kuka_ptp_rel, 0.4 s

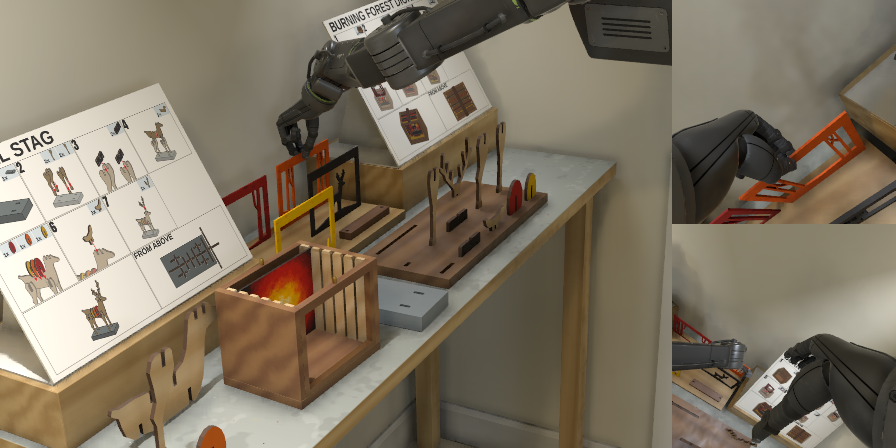R joints 126 27 -100 113 -95 81 -94, 474 -27 519, 0 0 -100, 100 0 0, 81, tips 13 -10 103, 18 89 104, 3 89 105, -11 90 102, -24 88 86. L joints 62 5 -78 44 32 -51 58, 677 38 139, 0 0 -100, -100 -5 0, 0, tips 13 -33 104, 20 -43 105, 6 -43 105, -8 -33 50, -18 -33 45. Torso joints 881. Base. Camera -469 1533 763, 54 -75 -38, -82 -57 -5

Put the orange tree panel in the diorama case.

R: PTP_REL {A1 0.07, A2 -0.01, A3 0.08, A4 -0.14, A5 0.13, A6 0.06, A7 -0.15}
L: PTP_REL {A1 2.19, A2 2.45, A3 -0.93, A4 5.60, A5 1.73, A6 -3.73, A7 1.14}
L: SET_ring({ring_x 0.1, ring_y -0.4, ring_z -1.4})
L: SET_little({little_x -0.4, little_y -1.1, little_z -1.1})
SET_torso({t1 -1.2})
